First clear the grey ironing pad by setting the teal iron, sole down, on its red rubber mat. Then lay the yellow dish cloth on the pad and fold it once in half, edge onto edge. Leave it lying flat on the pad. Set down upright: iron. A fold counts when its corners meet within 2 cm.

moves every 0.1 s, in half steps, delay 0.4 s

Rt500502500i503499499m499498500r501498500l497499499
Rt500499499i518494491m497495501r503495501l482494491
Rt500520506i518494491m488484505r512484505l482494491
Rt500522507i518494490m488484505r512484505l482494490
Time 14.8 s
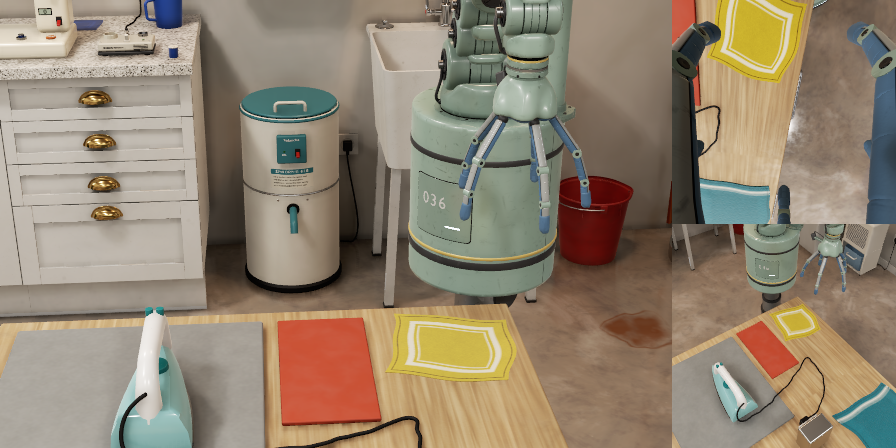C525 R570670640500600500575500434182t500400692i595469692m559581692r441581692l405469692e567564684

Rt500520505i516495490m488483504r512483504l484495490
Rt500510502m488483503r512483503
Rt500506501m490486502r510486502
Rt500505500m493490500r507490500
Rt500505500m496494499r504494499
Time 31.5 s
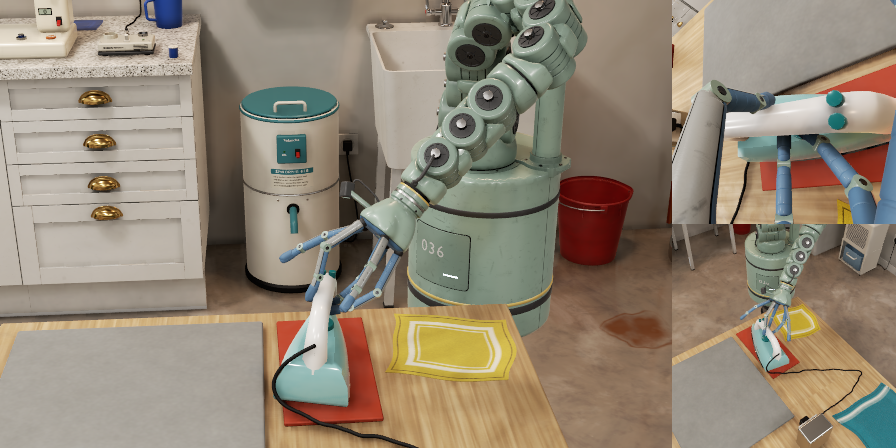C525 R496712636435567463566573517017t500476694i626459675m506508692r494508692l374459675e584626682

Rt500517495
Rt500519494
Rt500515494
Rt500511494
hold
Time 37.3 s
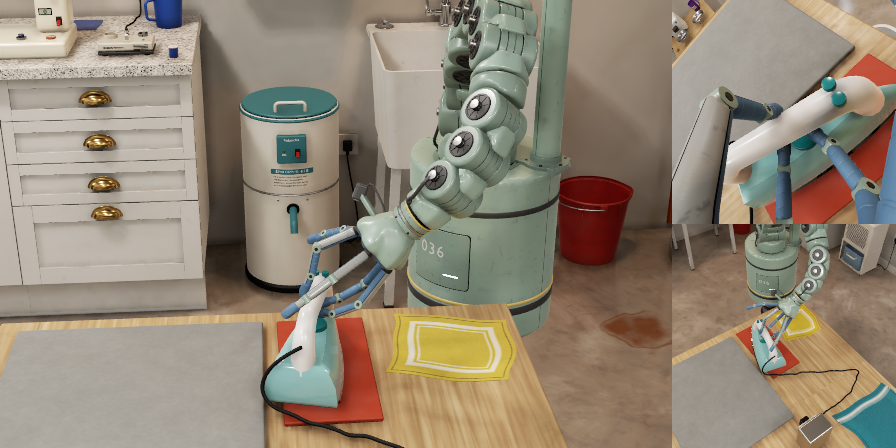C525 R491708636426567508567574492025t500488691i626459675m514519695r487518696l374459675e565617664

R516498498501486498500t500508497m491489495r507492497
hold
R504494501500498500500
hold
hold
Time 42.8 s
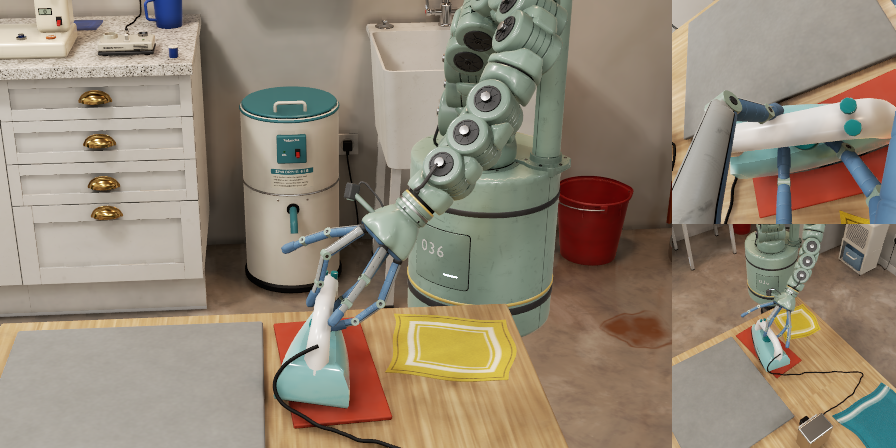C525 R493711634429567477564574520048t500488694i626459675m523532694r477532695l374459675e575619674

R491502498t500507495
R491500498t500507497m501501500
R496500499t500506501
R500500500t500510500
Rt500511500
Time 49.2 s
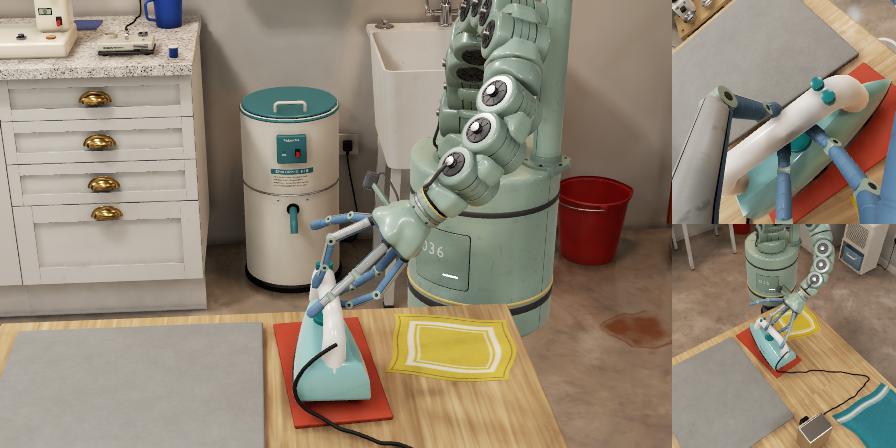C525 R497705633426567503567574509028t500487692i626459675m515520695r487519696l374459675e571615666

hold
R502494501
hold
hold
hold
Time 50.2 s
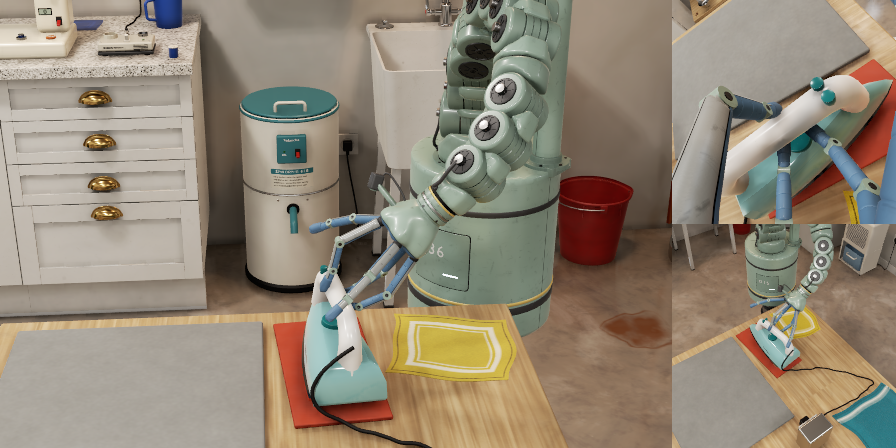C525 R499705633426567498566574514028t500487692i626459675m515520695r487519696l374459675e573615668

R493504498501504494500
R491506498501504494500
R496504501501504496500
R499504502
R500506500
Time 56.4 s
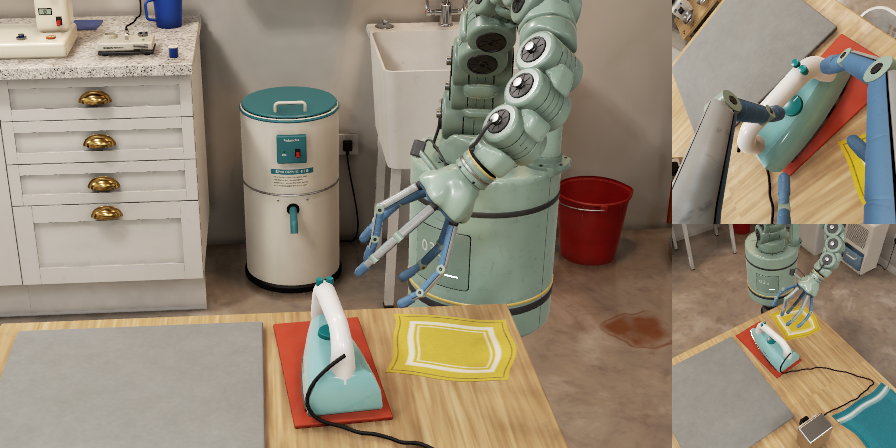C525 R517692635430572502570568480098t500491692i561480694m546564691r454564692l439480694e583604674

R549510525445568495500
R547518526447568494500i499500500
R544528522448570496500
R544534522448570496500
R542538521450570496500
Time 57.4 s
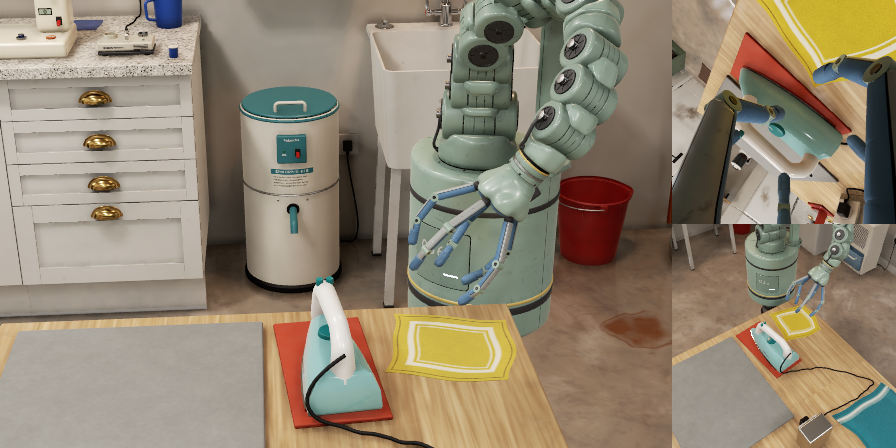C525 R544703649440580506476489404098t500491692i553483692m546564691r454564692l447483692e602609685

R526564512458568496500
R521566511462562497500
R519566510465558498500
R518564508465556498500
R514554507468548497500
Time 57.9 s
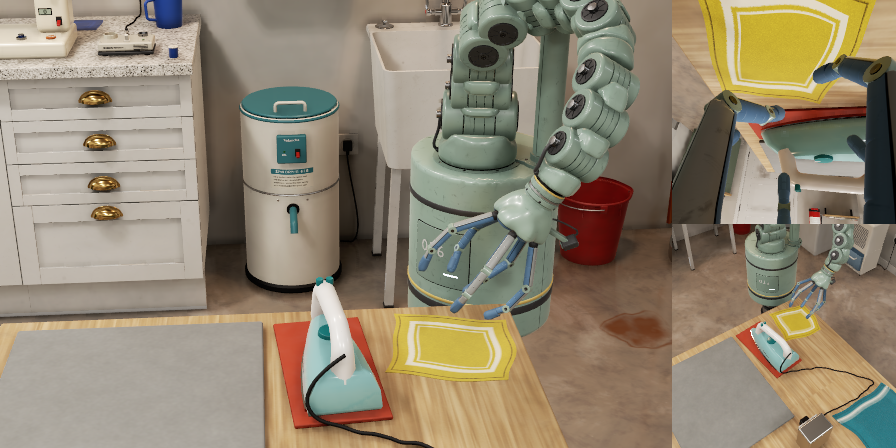C525 R554718653446584506425455451098t500491692i553483692m546564691r454564692l447483692e608619687

R512542507477538497500
R507532504487524499500
R502524501494510499500
R500518500
R502514500
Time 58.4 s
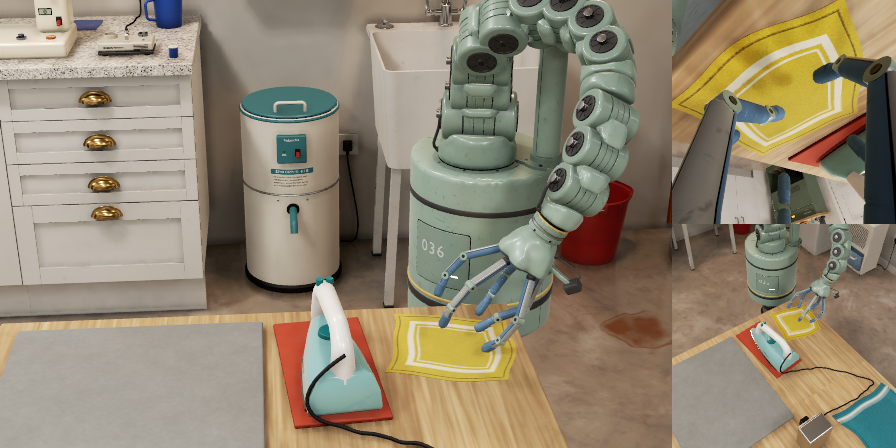C525 R558734656450586506414449505098t500491692i553483692m546564691r454564692l447483692e611630686

R500510500
Re493474469
hold
R501504504502500500500
R500500500
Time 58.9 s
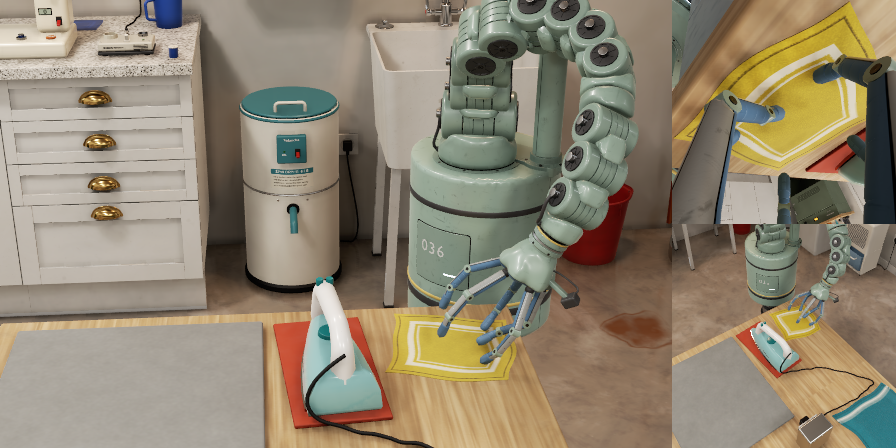C525 R559739656450586506414450510098t500491692i553483692m546564691r454564692l447483692e611634685

hold
hold
R500502500i501500500
Ri501500499
R502502500
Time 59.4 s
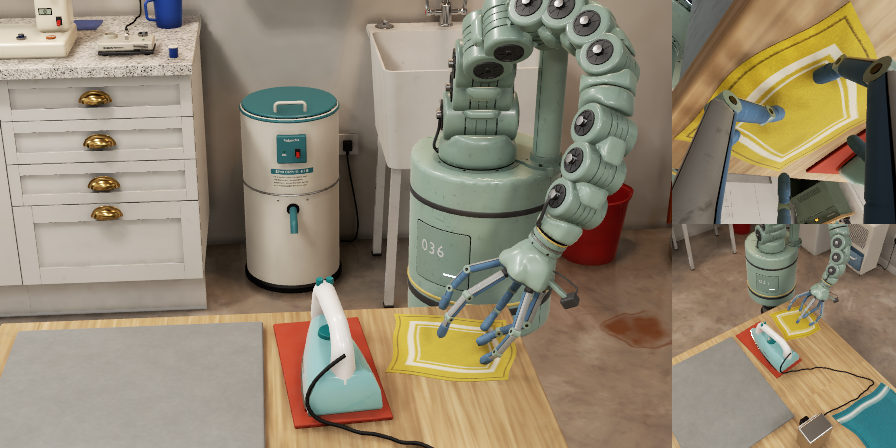C525 R559739656450587506414450511098t500491692i552483692m546564691r454564692l447483692e610630681

R508502498500496500500
R516502498500492500500
R526502498498488500500i500500501
R530502497498484500500i500500502
R532502496500484500500l498499500
R530502497500484500500
R526502498500486500500i503499501
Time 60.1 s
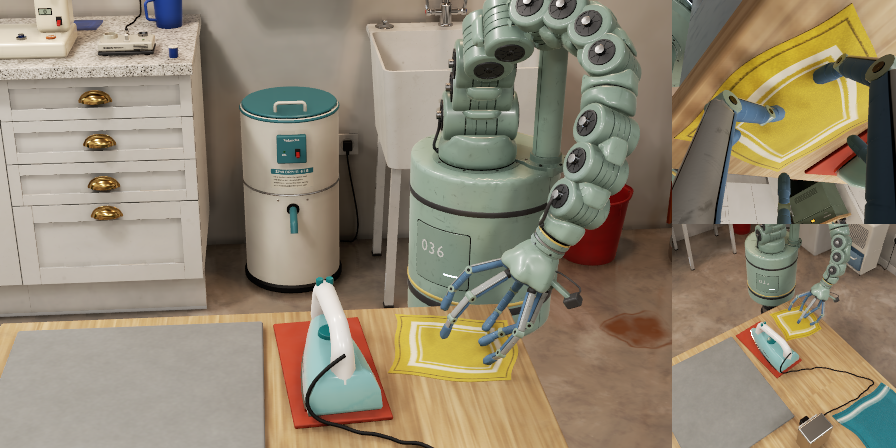C525 R561739656450587505414450507098t500491692i553483691m546564691r454564692l448483691e612630683

R518502500500490500500i506498500l500500501
R508502500i507498499
Ri508498498
Ri505498498
Ri500500498l499500499
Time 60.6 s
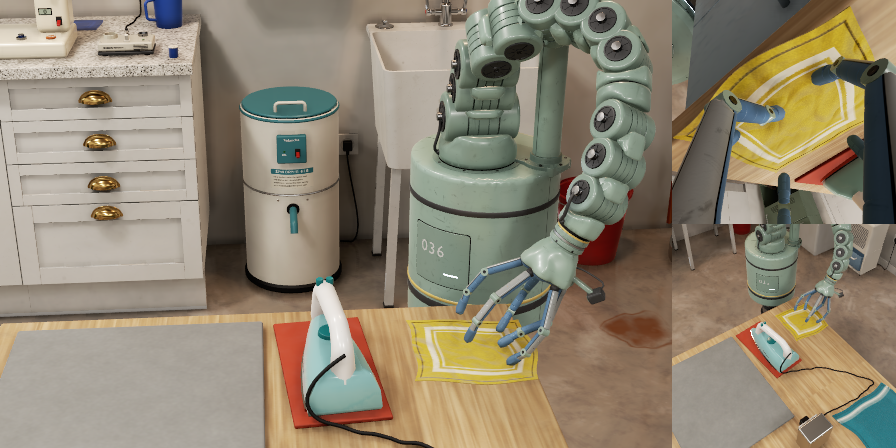C525 R569739654450586497414450496098t500491692i551483693m546564691r454564692l447483691e618630688

R500502500i496501501l498499499
R506500501500500500500i495502501
R519494502500500502500l499500500
R533490502499500504500i497501501
R544486504499500506500e527494508
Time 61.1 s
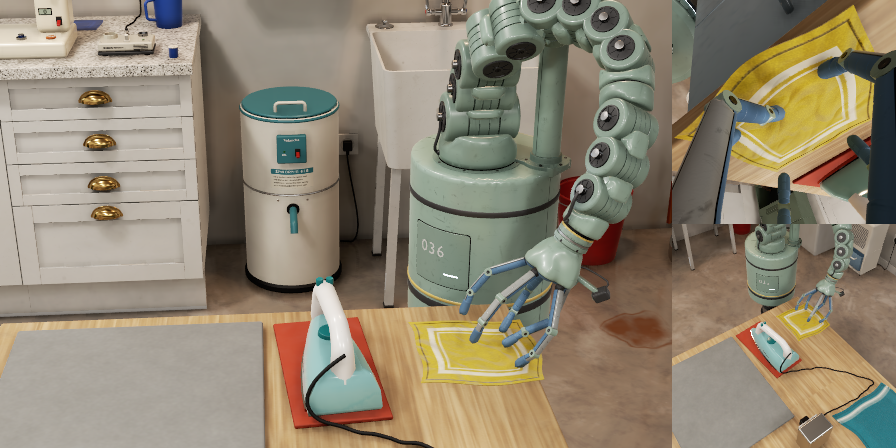C525 R569739654450587497414450494098t500491692i558481690m546564691r454564692l448483691e618630688

R554488502500500508500e525494502
R564496503502500508500e531504501
R567504505500500508500
R573506495498502511500i501500500e528518489
R561526498499502513500e528534473
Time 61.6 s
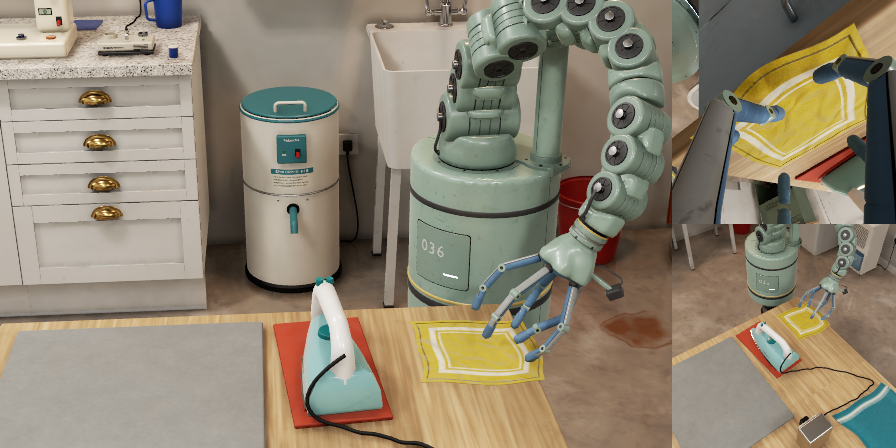C525 R577737655447585496416447494098t500491692i552483692m546564691r454564692l446483691e624630691

R535550502499502513500
R508558500498500511500
R482554500500500508500e500552475
R467536498499500506500e497532480
R454518499
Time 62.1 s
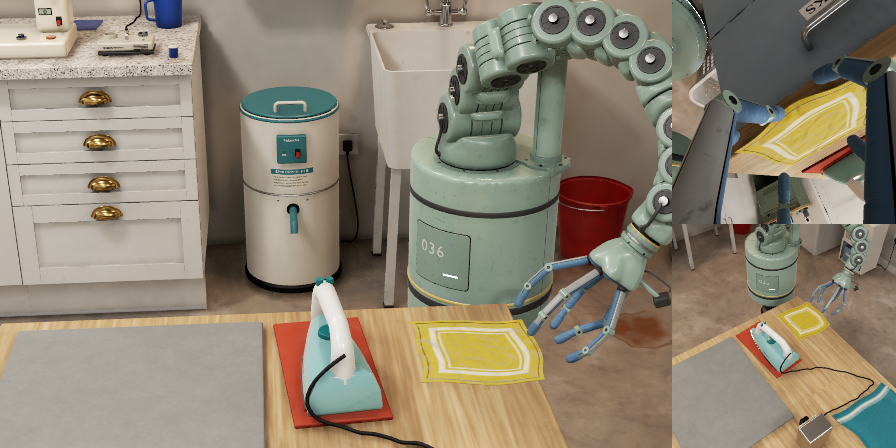C525 R594741655438578495422438494098t500491692i553483692m546564691r454564692l447483691e632639688

R455500494
R462482497
R473472500
R490464500
R498460500
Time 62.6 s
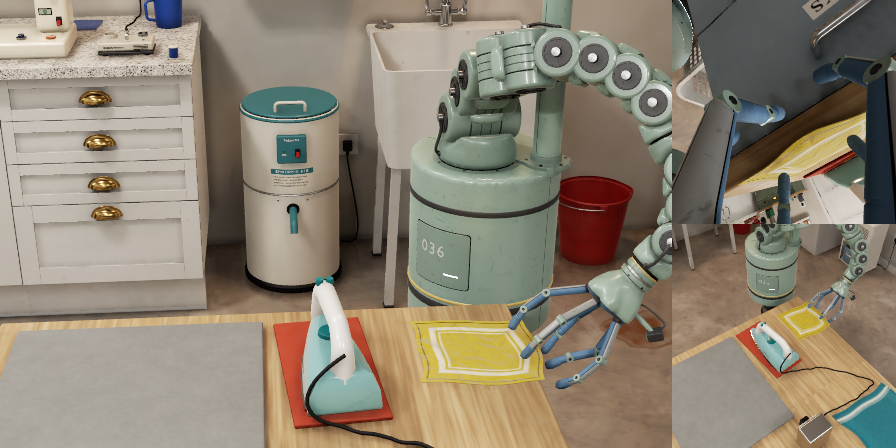C525 R586751655433574495426433495098t500491692i553483692m546564691r454564692l447483691e630647684

R498462500
R500472500
R502486500
hold
hold
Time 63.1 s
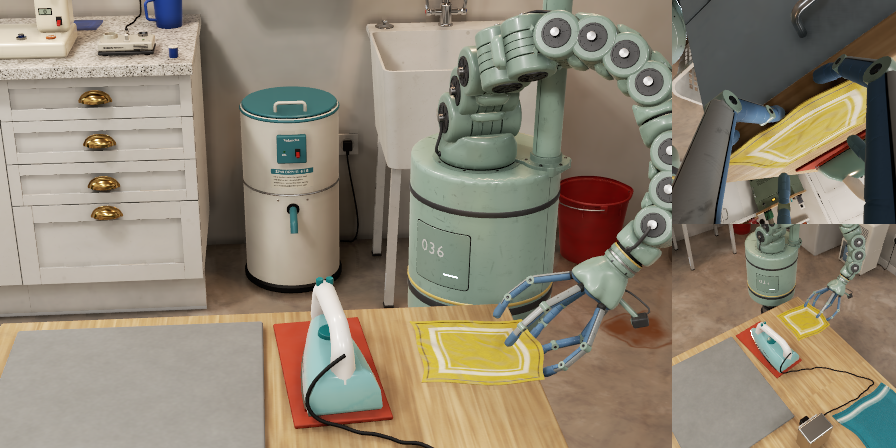C525 R582742655434575495426433495098t500491692i553483692m546564691r454564692l447483691e630639687

Ri485505500m490486501r509487501l514504501
Rm488484502r512484502
Ri485505500m489484501r512484501l513504500
Ri489504500m490487501r511485500l512504500
Rm491488501r510486500
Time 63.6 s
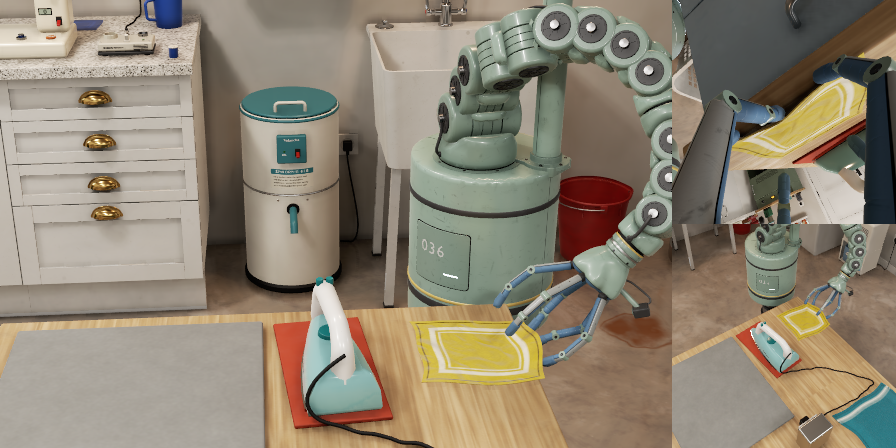C525 R582739655433574495426433495093t500491692i549484692m544560691r456561692l450484691e630637687

Rm492489501r509488500
Rm492489500r508489500
Rm492488500r508489500
Rm492488499r508489499
Rm492489499r508489499
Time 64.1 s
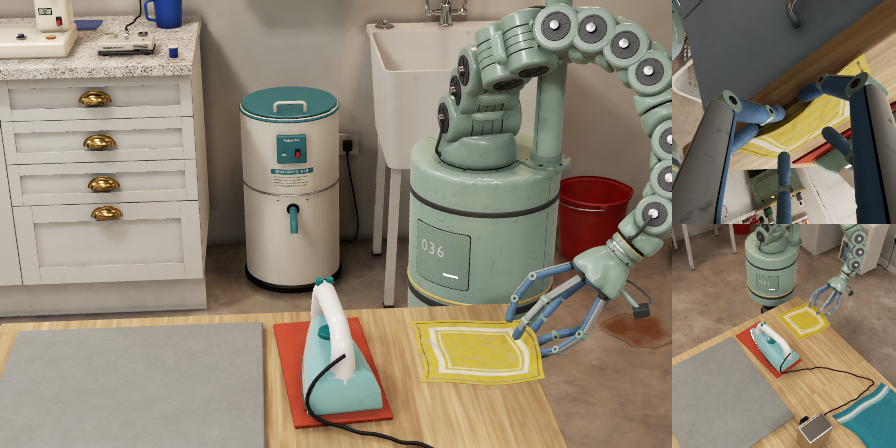C525 R582739655433574495426433495052t500491692i531490692m526536694r475535693l469490692e630637687

Rm492489498r508489498
Rm492489498r508489498
Rm492489498r508489498
Rm492489498r508489498
Rm493490497r507490497
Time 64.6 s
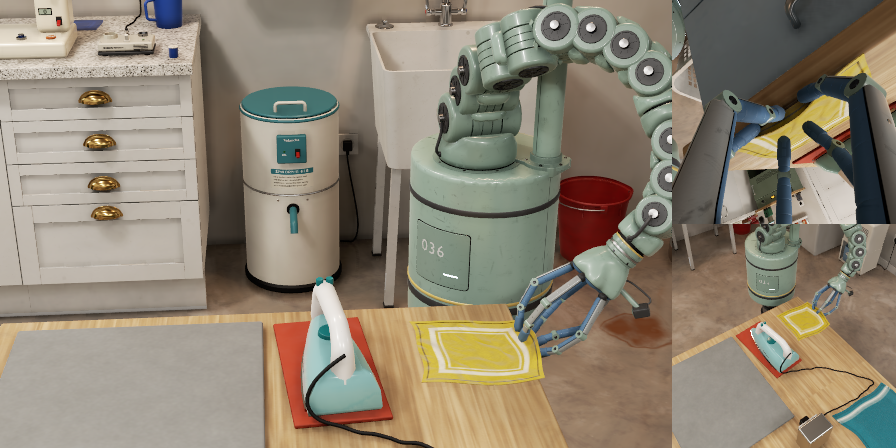C525 R582739655433574495426433495022t500491692i530490692m513518692r487517692l469490692e630637687

hold
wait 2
Re502494493
hold
R500500500
Re499488486
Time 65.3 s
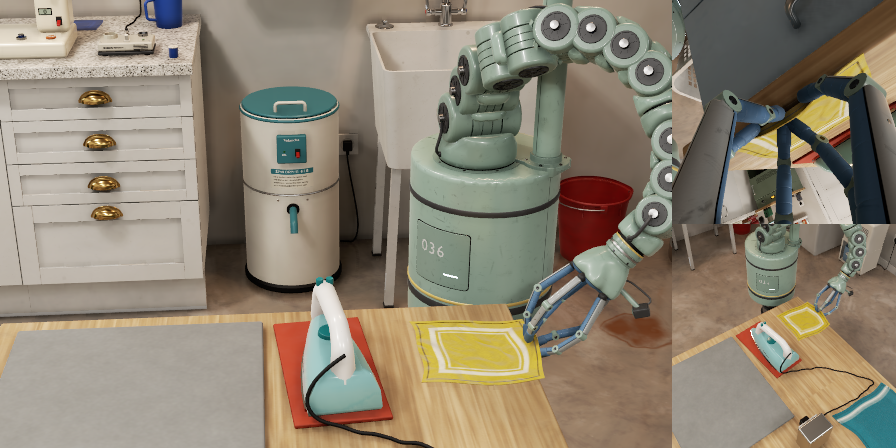C525 R582739655433574495426433495003t500491692i530490692m504506691r496505690l469490692e630637687

Re499486480
R500498500
R495490503
R484474500500500502500
R477460499501500504500
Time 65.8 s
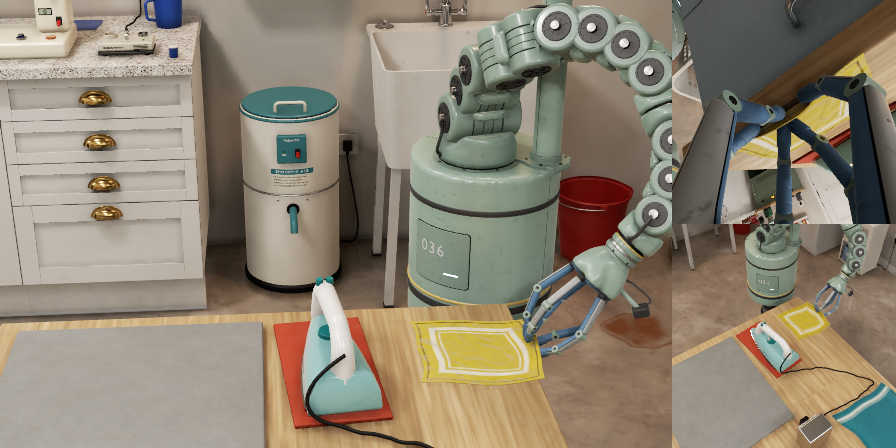C525 R582739654433574495426433495003t500491692i530490692m504506691r496505690l469490692e630636685

R472448496499500504500
R468440497499500504500
R467436498499500506500
R467432498e477450508
R463430499501500504500e468446505
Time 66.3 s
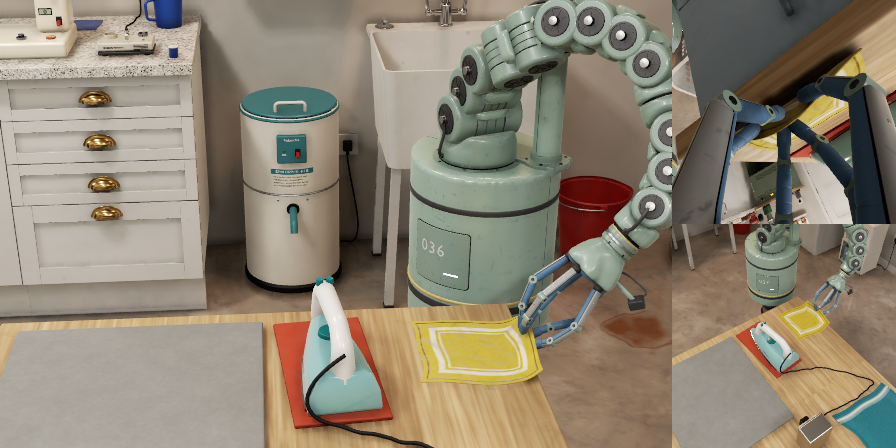C525 R578732654432573496427432495003t500491692i530490692m504506691r496505690l469490692e628629686

R460426497501500504500e468446512
R462422497e464442511
R462420497e452434507
R462420497500498502500e445432511
R463416499500492502500e446434525
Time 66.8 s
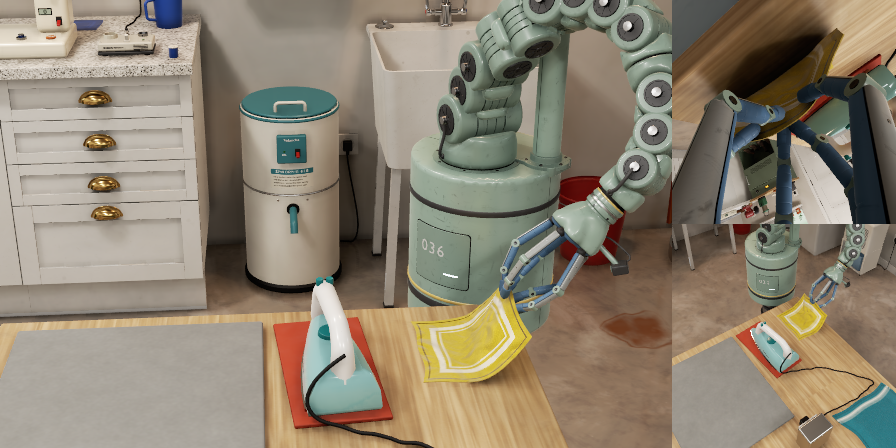C525 R568714654430572495429430495002t500491692i530490692m504506691r496505690l469490692e620614689

R463408499500488500500e444432540
R465404500502484500500e445430554
R467402500501480498500
R465402500500478498500
R460404503500476500500
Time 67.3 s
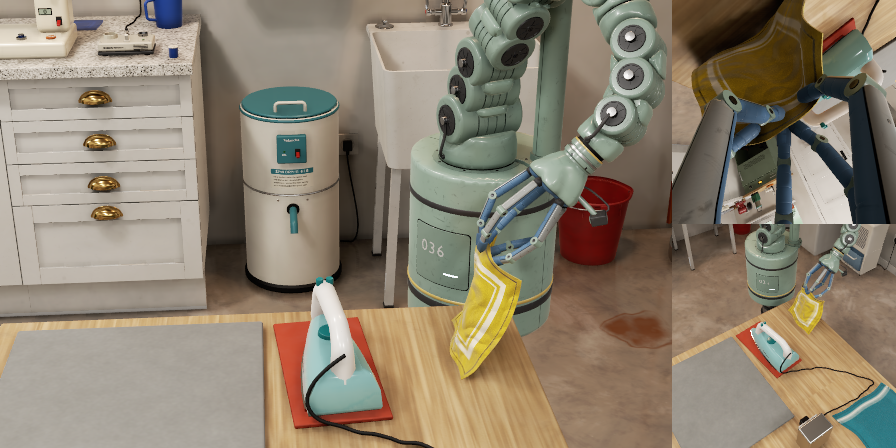C525 R558691653431572492429430492002t500491692i530490692m504506691r496505690l469490692e605595696

R445412509502474500500
R430426517502472500500
R413450525500472500500
R405472531500474500500
R399488534500476502500
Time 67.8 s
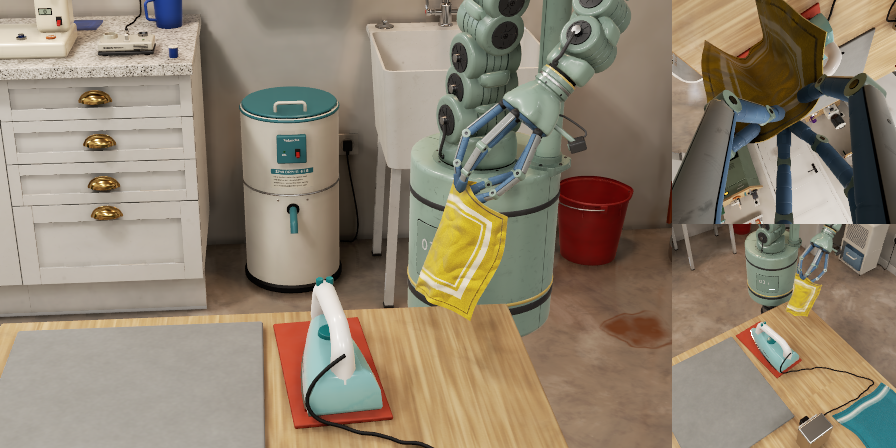C525 R548665653436574478430433477002t500491692i530490692m504506691r496505690l469490692e587577715

R399498534500476502500e409504575
R406500535500476500500e410510573
R409502534500478500500e422518570
R411500532500478500500e429524566
R411502532502478500500e427530565
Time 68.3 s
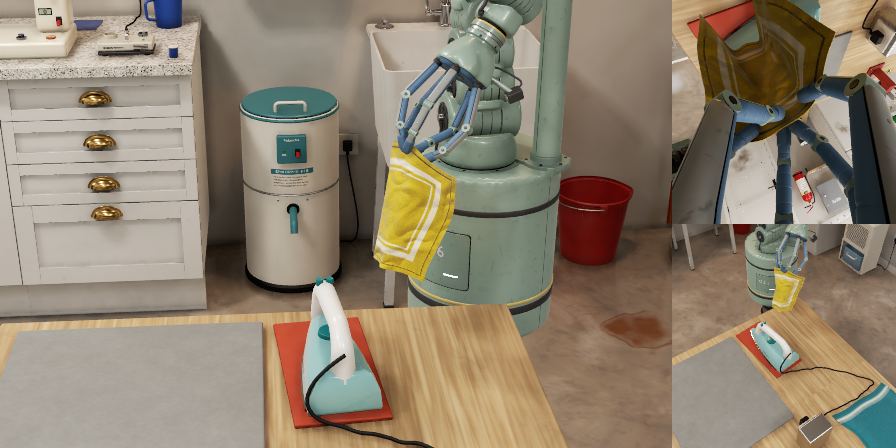C525 R523656659444574463438433459002t500491692i530490692m504506691r496505690l469490692e562574737

R409500532500478500500e422540568
R406500535499478502500e418554569
R398500537500476502500e419562567
R394502538500476502500e428556552
R395502535500476502500e439544537
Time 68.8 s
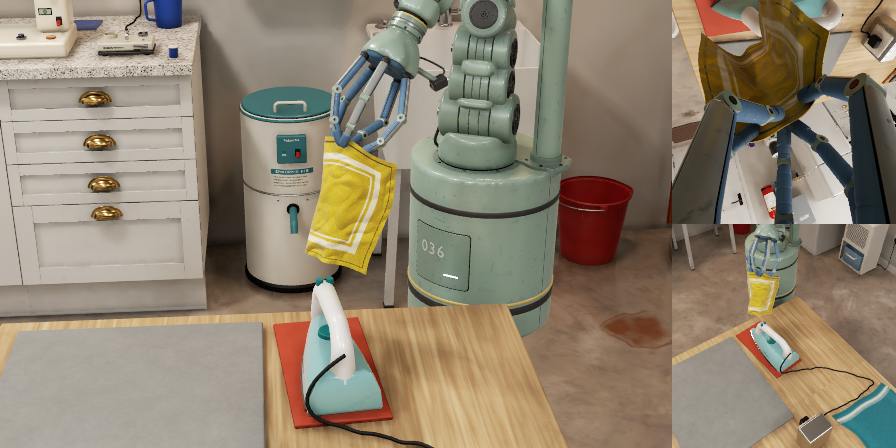C525 R500656667454575452448434446002t500491692i530490692m504506691r496505690l469490692e541581756

R398500537500476502500e442532524
R400502536500478502500e443522510
R405502531500480502500e446514497
R412500527501480504500e451504485
R423498522501482504500e455500474
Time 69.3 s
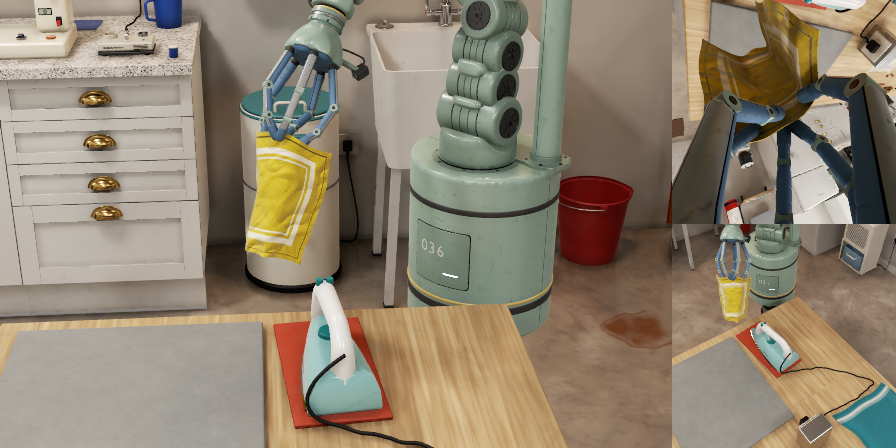C525 R473656677467575442461433436002t500491692i530490692m504506691r496505690l469490692e521596770

R432500516503484503500e461492466
R439498512503486503500
R447502511502488501500
R460504503500490502500
R471508499501490504500
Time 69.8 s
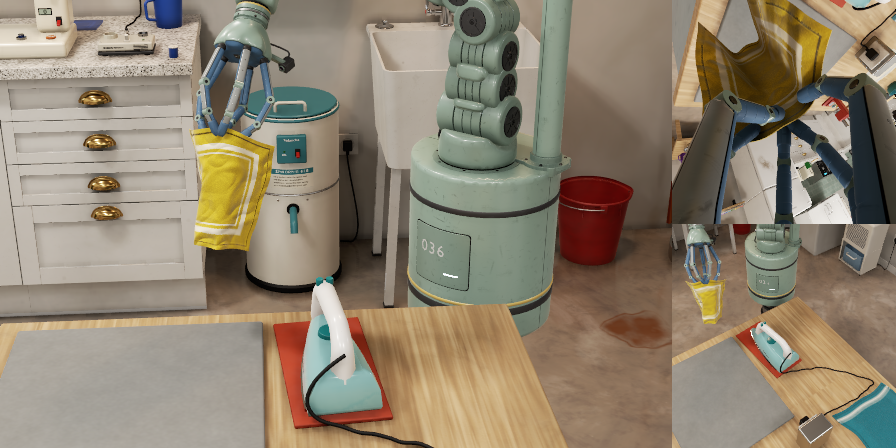C525 R450658685479574436474433430002t500491692i530490692m504506691r496505690l469490692e507599766

R477510497502490501500e479500456
R475512498500490502500
R474516502500490500500
R475514498500488502500e466528442
R477530491503484503500e457532457
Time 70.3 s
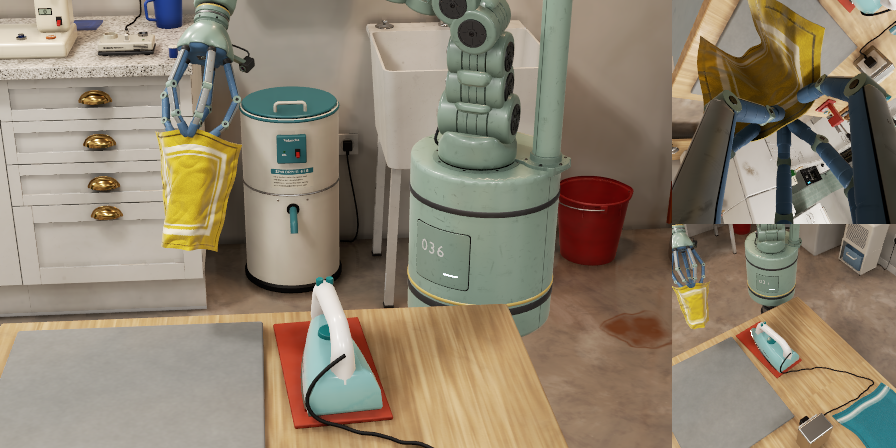C525 R439660688486574434483433428002t500491692i530490692m504506691r496505690l469490692e499601754

R479548489500482502500e449540475
R485558487500480500500e448538490
R490562484500480500500e452528499
R496560482498482500500e462524505
R499548486498488500500e472518505
